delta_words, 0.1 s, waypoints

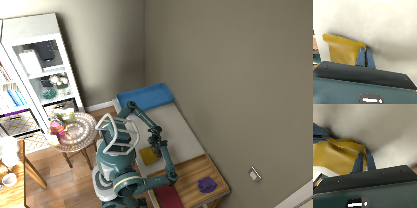R 98 1676 937, -8 100 5, 96 9 -26, 12. L 37 1676 1034, -17 97 -15, 87 22 44, 4. Base. Camera 2451, 3 73 68, 100 -4 0

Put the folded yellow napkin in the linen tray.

R left 3 down 3 away 1 tipnear 1 tipright 4 close 4 L down 1 away 1 tipaway 0 close 1 B500500500
